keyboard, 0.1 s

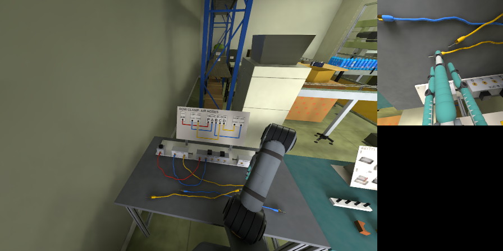R 414 769 464, 0 100 0, -89 0 -46, 45. Base. Camera 856, 0 58 81, 100 0 0

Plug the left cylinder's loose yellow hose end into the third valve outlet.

> a4 f10 w3
